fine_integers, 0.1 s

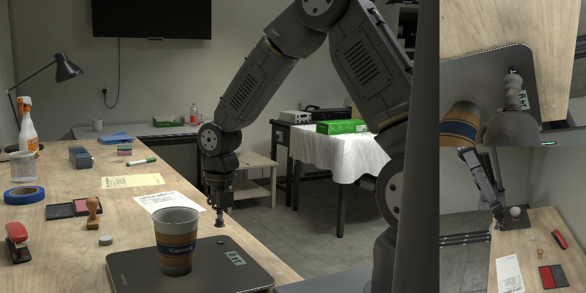R 467 151 56, 0 0 -100, 0 -100 0, 40. Camera -332 482 414, 90 -37 -20, -38 -92 0
46705,15077,5599,-31413,6,29,4000

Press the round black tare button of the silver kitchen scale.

46672,15114,5274,-31411,6,2,4000
